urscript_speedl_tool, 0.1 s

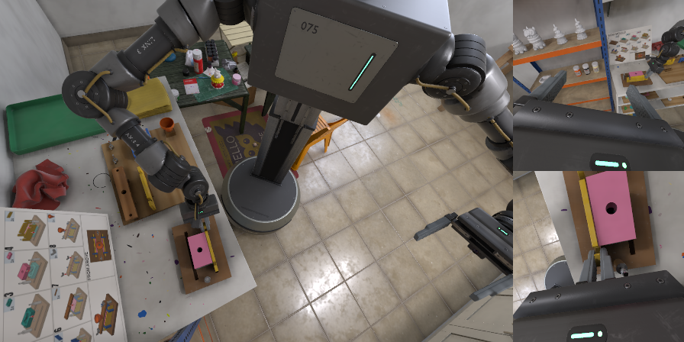R -62 801 168, 14 91 -39, -94 0 -35, 8. L 421 410 34, -87 28 -40, -28 39 88, 110. Camera 862, 13 89 43, 99 -14 0

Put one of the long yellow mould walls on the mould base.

speedl(in_tool([-0.006, -0.005, 0.031, 0.00, 0.00, 0.00]), a=5) # right
rq_move(254) # right
speedl(in_tool([0.000, 0.000, 0.000, 0.00, 0.00, 0.00]), a=5) # left
rq_move(0) # left
